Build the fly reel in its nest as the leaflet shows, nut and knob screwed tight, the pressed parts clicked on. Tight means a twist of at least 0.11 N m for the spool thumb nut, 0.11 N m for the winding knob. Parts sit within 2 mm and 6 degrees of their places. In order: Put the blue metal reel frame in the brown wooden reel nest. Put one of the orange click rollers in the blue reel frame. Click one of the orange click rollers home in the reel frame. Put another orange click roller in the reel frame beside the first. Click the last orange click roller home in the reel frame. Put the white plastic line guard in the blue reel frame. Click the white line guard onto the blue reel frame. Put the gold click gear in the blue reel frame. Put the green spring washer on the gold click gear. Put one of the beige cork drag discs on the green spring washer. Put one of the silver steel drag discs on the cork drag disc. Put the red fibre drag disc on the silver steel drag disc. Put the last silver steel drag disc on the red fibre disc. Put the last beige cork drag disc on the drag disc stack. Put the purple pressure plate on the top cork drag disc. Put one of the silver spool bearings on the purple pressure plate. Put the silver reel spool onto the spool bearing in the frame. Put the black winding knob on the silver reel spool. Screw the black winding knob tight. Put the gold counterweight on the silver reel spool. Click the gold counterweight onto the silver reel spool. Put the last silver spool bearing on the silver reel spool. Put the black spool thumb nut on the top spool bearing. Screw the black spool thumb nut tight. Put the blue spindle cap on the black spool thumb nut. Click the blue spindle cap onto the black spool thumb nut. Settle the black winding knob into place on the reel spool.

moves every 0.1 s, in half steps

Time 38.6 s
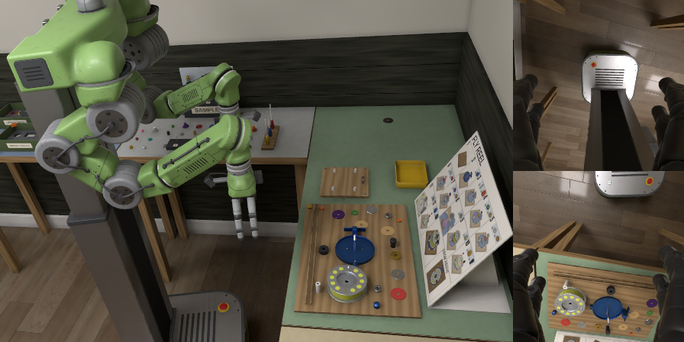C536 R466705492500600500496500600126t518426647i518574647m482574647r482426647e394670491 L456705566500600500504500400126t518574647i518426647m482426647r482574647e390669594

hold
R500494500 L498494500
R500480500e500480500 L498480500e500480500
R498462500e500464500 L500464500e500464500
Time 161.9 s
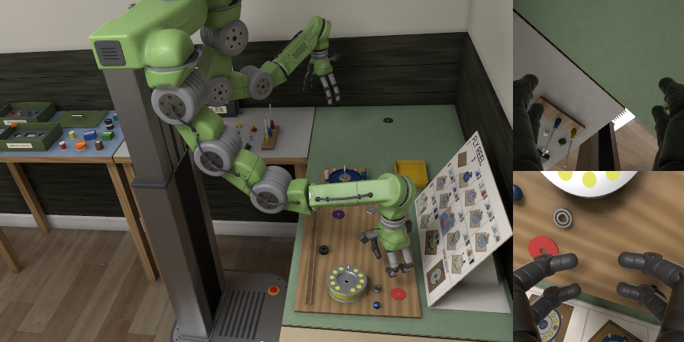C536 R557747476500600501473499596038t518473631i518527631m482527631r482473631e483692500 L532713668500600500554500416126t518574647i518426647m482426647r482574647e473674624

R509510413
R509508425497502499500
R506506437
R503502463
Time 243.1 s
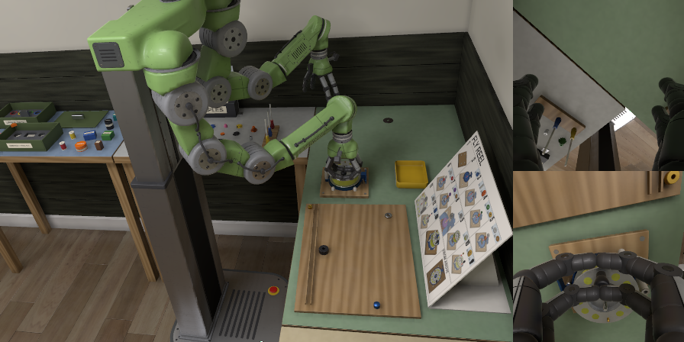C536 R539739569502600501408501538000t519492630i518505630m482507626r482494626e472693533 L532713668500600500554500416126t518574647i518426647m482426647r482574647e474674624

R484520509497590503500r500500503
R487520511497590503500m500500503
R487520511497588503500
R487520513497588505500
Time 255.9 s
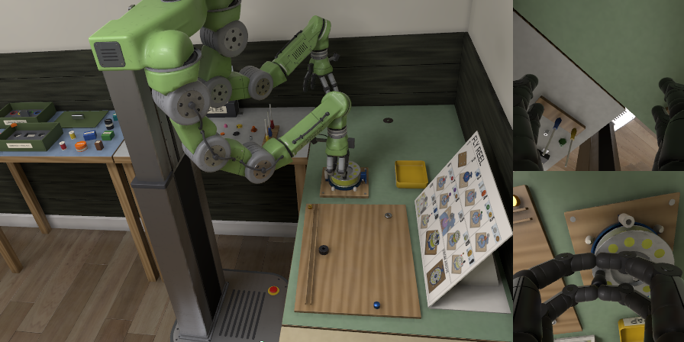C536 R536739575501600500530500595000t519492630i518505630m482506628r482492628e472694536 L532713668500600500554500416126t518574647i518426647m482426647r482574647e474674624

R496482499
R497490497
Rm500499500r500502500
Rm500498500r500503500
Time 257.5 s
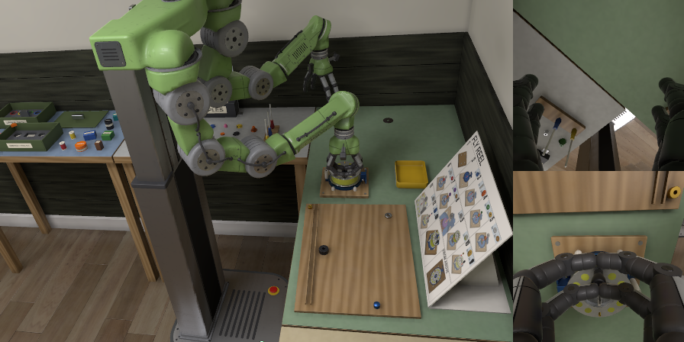C536 R540736569499600500400499505000t519492630i518505630m482506630r482493630e474687534 L533713668500600500554500416126t518574647i518426647m482426647r482574647e474674624

R516498503502382499500
R515498506501382497500
R511500509501382497500
R508498512502380499500
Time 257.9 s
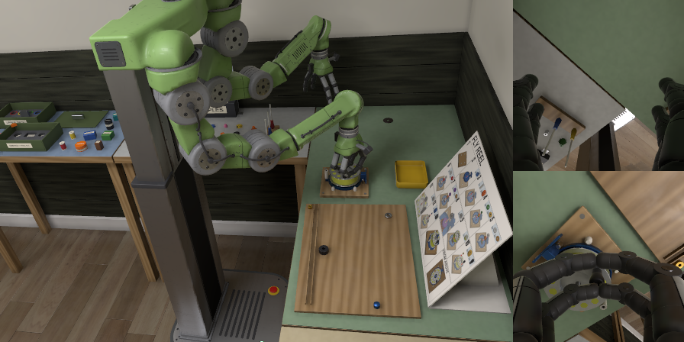C536 R544736571500600500431500427000t519492630i518505630m482506630r482493630e476683535 L533713668500600500554500416126t518574647i518426647m482426647r482574647e474674624

R506498513500384500500
R504498513499406498500
R499502509501432497500
R499508503502462499500
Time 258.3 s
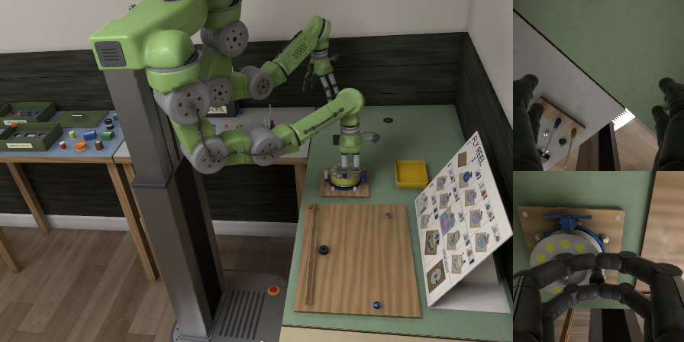C536 R545736573500600499488499401000t519492630i518505630m482506630r482493630e478680537 L533713668500600500554500416126t518574647i518426647m482426647r482574647e474674624

R497520499e500492500 Le503502501
R497526499
R497524499
R495524497
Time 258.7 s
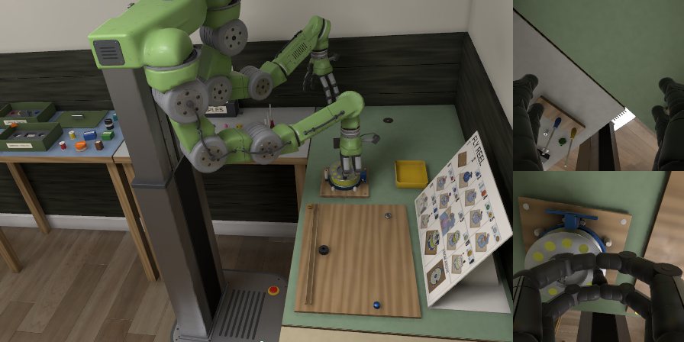C536 R546739574500600500500500400000t519492630i518505630m482507628r482495627e478679537 L532713668500600500554500416126t518574647i518426647m482426647r482574647e474674624

R495522497500504500500
R496522495500518500500m500497501
R495522491498538501500m500497501r500500502
R492522488498560501500
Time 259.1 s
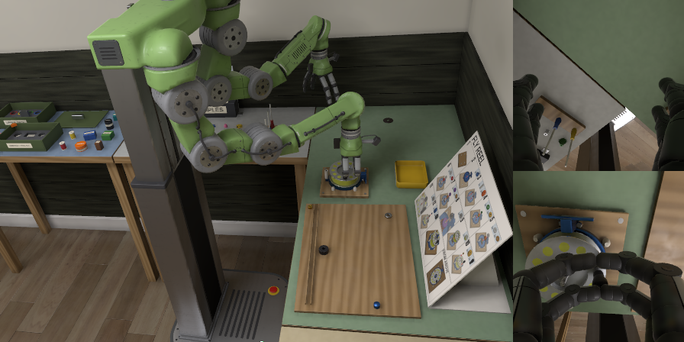C536 R546739573500600501488501401000t519492630i518505630m482508627r482495626e478679537 L532713668500600500554500416126t518574647i518426647m482426647r482574647e474674624

R489520487498578501500
R487520485498588501500m500497502
R485520488497590499500r500500503
R484520489497588499500
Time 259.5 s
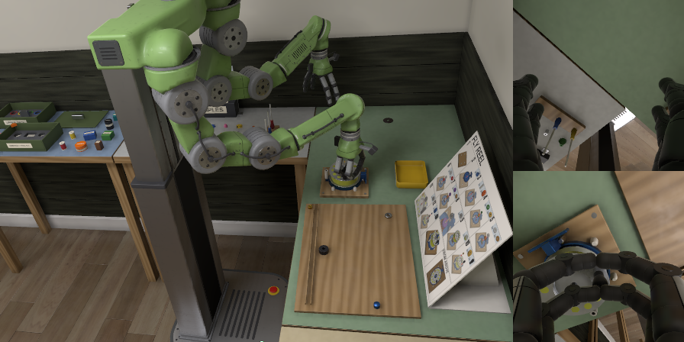C536 R545739571500600501435501424000t519492630i518505630m482508627r482495626e477682535 L532713668500600500554500416126t518574647i518426647m482426647r482574647e474674624

R482520491498588501500
R482520491498590501500m500498502
R481520494496590501500
R480520496496588501500
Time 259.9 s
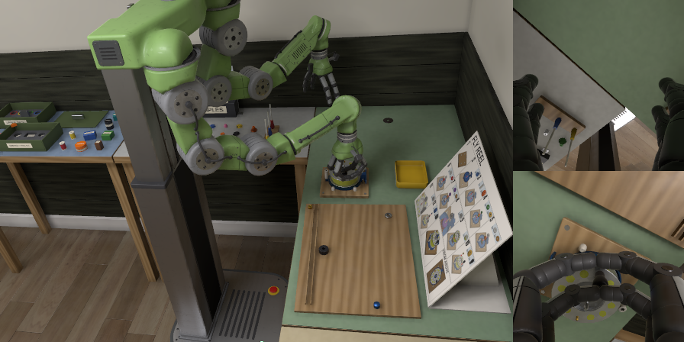C536 R543739569501600502405501469000t519492630i518505630m482507627r482495626e474686534 L532713668500600500554500416126t518574647i518426647m482426647r482574647e474674624

R478520499497588503500r500499502
R480520503497590503500
R480520504497590503500
R481520506497588503500m500500503r500500503
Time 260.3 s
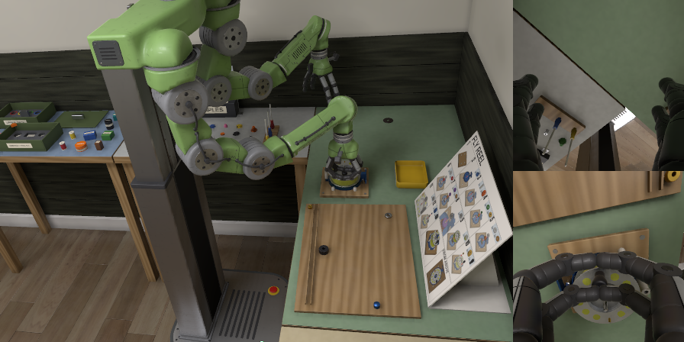C536 R539739570501600502408500538000t519492630i518505630m482506626r482494626e472689533 L532713668500600500554500416126t518574647i518426647m482426647r482574647e474674624

R484520508497588503500t500501500r500500503
R484520509495590504500
R486520509495588504500r500500503
R487520511497588503500
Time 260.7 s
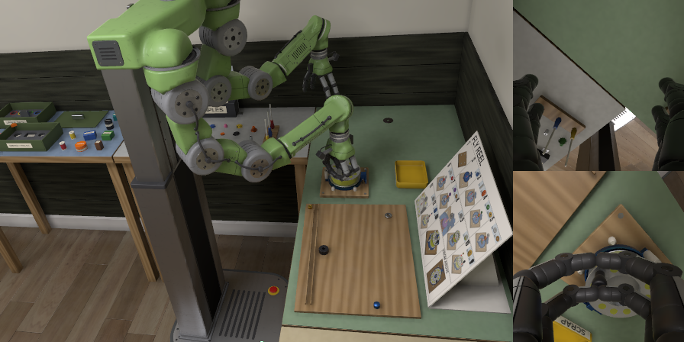C536 R537739571502600501448500585000t519492630i518505630m482506626r482493626e471691533 L532713668500600500554500416126t518574647i518426647m482426647r482574647e474674624

R489520512497588505500r500500503
R492520513497588505500r500500503
R494520513497586505500m500502503r500500503
R495518510497570505500r500500503
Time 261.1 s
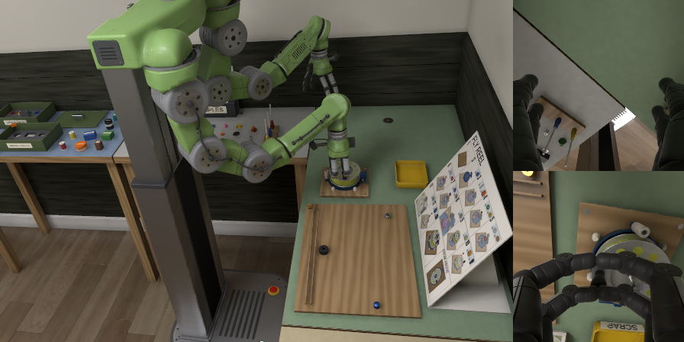C536 R537739574502600501507499600000t519492630i518505630m482505626r482493626e471692535 L532713668500600500554500416126t518574647i518426647m482426647r482574647e474674624

R494518506497552505500
R494512502499528504500
R494504500499510504500
R493490498t500502499r500499503
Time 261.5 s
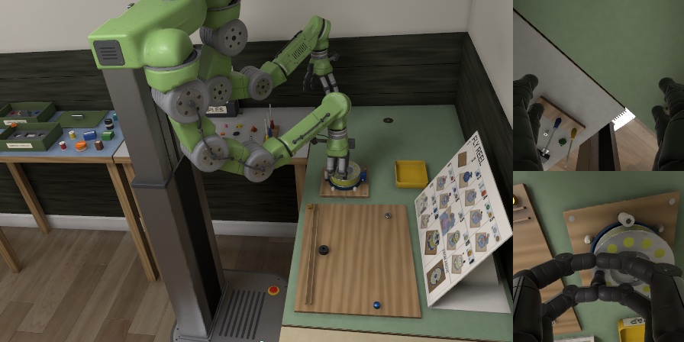C536 R537739575501600500530499595000t519492630i518505630m482506626r482493626e471693536 L532713668500600500554500416126t518574647i518426647m482426647r482574647e474674624

R495478497
R497480499
R497490499m500499500r500502500
Rm500498500r500503500
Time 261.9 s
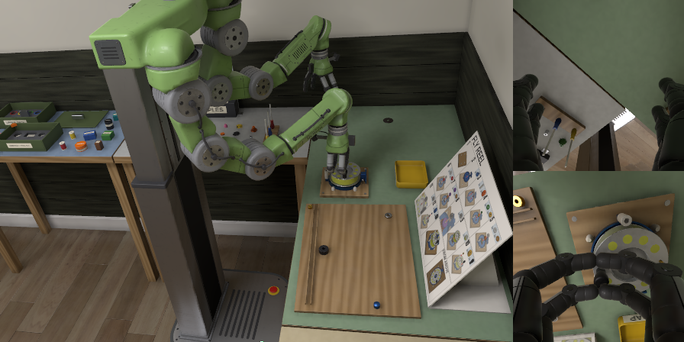C536 R536736575500600500531500595000t519492630i518505630m482507629r482492629e472691536 L533713668500600500554500416126t518574647i518426647m482426647r482574647e474674624

Rm500497500r500504500
R497498499500498500500
R496500495500476500500
R497500491500450500500m500497499
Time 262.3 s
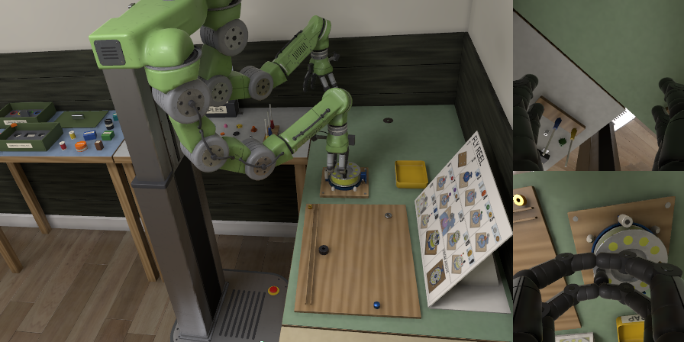C536 R536736575500600500528500596000t519492630i518505630m482507630r482494630e472691536 L532713668500600500554500416126t518574647i518426647m482426647r482574647e474674624

R499500485500420500500t500501499
R501498483500396500500
R502498480500384500500
R506498481500380500500
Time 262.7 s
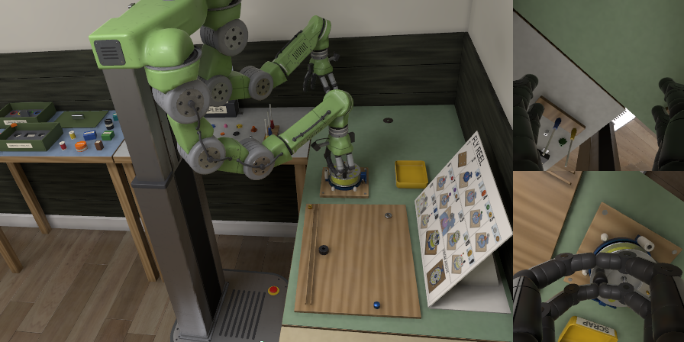C536 R537736572500600500457500590000t519492630i518505630m482506630r482494630e471690534 L532713668500600500554500416126t518574647i518426647m482426647r482574647e474674624

R510500486500380500500
R513500489500380500500
R514500491502382499500
R515498495502382499500
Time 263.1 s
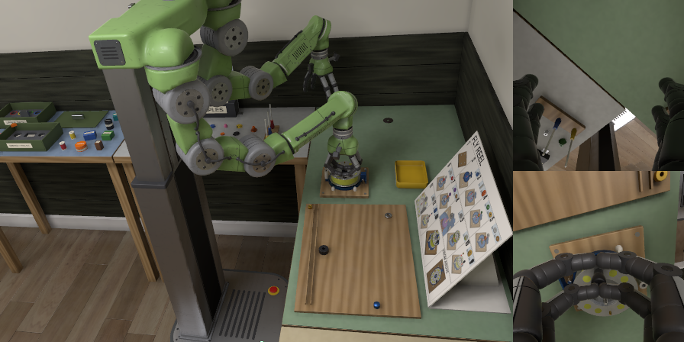C536 R540736570499600500403499526000t519492630i518505630m482506630r482494630e473686534 L533713668500600500554500416126t518574647i518426647m482426647r482574647e474674624

R515498499499380498500
R516498503499380498500m500498499
R515500506502380499500r500502499
R513498508502382499500
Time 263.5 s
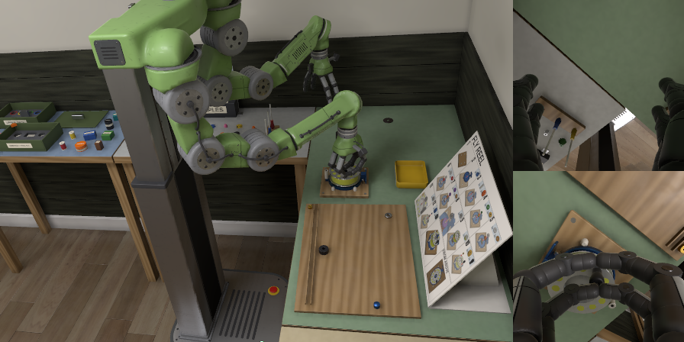C536 R543736570499600500412499452000t519492630i518505630m482506630r482494630e475682535 L532713668500600500554500416126t518574647i518426647m482426647r482574647e474674624

R510498511502382499500
R505498515501384497500
R503498514501404497500
R499502509500430500500
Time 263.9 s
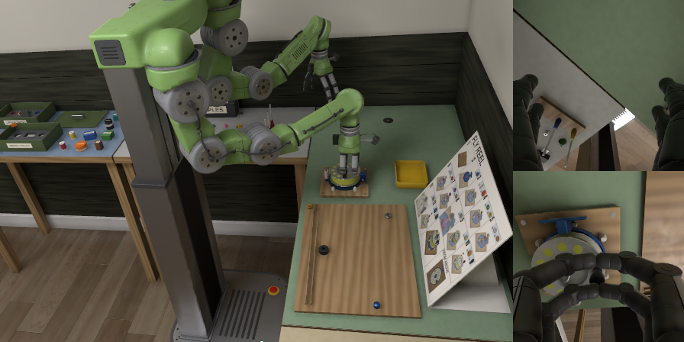C536 R545737573500600500484500401000t519492630i518505630m482506630r482494630e477679536 L533713668500600500554500416126t518574647i518426647m482426647r482574647e474674624

R499510503500462500500
R498520501
R497524499
R497526497t500502499
